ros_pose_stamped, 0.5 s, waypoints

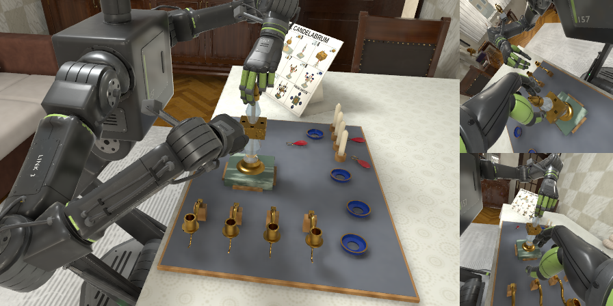R 279 -195 214, -21 48 -85, 47 81 34, 53, tips 15 13 124, 24 80 126, 6 81 125, -10 40 66, -21 39 60. L 342 5 254, 0 0 -100, 32 95 0, 43, tips 15 -18 124, 24 -76 125, 6 -75 125, -10 -40 66, -21 -40 59. Base. Camera 397 -819 616, -11 83 -54, 99 14 1
right_pose: {position: {x: 0.2787, y: -0.1945, z: 0.2140}, orientation: {x: -0.214, y: -0.937, z: -0.221, w: 0.163}}
right_gripper: {position: 0.0525}
right_thumb: {thumb_x: 0.0151, thumb_y: 0.0130, thumb_z: 0.1242}
right_index: {index_x: 0.0239, index_y: 0.0805, index_z: 0.1257}
right_middle: {middle_x: 0.0058, middle_y: 0.0806, middle_z: 0.1250}
right_ring: {ring_x: -0.0099, ring_y: 0.0402, ring_z: 0.0660}
right_little: {little_x: -0.0214, little_y: 0.0391, little_z: 0.0597}
left_pose: {position: {x: 0.3424, y: 0.0046, z: 0.2538}, orientation: {x: -0.160, y: -0.987, z: -0.002, w: 0.001}}
left_gripper: {position: 0.0427}
left_thumb: {thumb_x: 0.0148, thumb_y: -0.0177, thumb_z: 0.1241}
left_index: {index_x: 0.0239, index_y: -0.0755, index_z: 0.1254}
left_middle: {middle_x: 0.0063, middle_y: -0.0754, middle_z: 0.1255}
left_ring: {ring_x: -0.0099, ring_y: -0.0399, ring_z: 0.0658}
left_little: {little_x: -0.0209, little_y: -0.0395, little_z: 0.0590}
base: {forward: 0.0000, left: 0.0000, turn_left: 0.000}

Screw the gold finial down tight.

right_pose: {position: {x: 0.2787, y: -0.1947, z: 0.2201}, orientation: {x: -0.215, y: -0.937, z: -0.221, w: 0.163}}
right_gripper: {position: 0.0526}
right_thumb: {thumb_x: 0.0146, thumb_y: 0.0123, thumb_z: 0.1242}
right_index: {index_x: 0.0240, index_y: 0.0801, index_z: 0.1256}
right_middle: {middle_x: 0.0058, middle_y: 0.0805, middle_z: 0.1250}
right_ring: {ring_x: -0.0099, ring_y: 0.0403, ring_z: 0.0654}
right_little: {little_x: -0.0213, little_y: 0.0393, little_z: 0.0596}
left_pose: {position: {x: 0.3422, y: 0.0051, z: 0.2604}, orientation: {x: 0.214, y: -0.977, z: -0.002, w: 0.001}}
left_thumb: {thumb_x: 0.0149, thumb_y: -0.0178, thumb_z: 0.1241}
left_index: {index_x: 0.0238, index_y: -0.0757, index_z: 0.1252}
left_middle: {middle_x: 0.0063, middle_y: -0.0756, middle_z: 0.1255}
left_little: {little_x: -0.0215, little_y: -0.0395, little_z: 0.0583}
base: {forward: -0.0002, left: 0.0000, turn_left: 0.000}
